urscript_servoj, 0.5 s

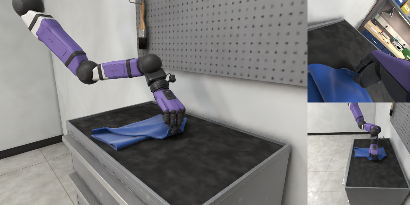R joints -35 37 69 58 -66 -23, 591 267 32, -4 1 -100, 100 -4 -4, 3, tips 15 35 123, 24 53 120, 7 53 124, -8 31 78, -18 32 70. Torso joints 389. Base. Camera 1088 -210 321, -76 60 -27, 62 78 -2
servoj([-0.6056, 0.6460, 1.1977, 1.0038, -1.1552, -0.4045])
rq_move(247)
set_thumb([0.015, 0.035, 0.123])
set_index([0.024, 0.053, 0.120])
set_middle([0.007, 0.053, 0.124])
set_ring([-0.008, 0.031, 0.078])
set_little([-0.018, 0.032, 0.070])
set_torso([0.389])
set_base([0.000, 0.000, 0.0000])

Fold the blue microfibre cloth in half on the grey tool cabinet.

servoj([-0.6183, 0.6586, 1.2232, 1.1016, -1.1720, -0.4981])
rq_move(255)
set_thumb([0.015, 0.038, 0.123])
set_index([0.024, 0.049, 0.119])
set_middle([0.007, 0.051, 0.123])
set_ring([-0.009, 0.031, 0.077])
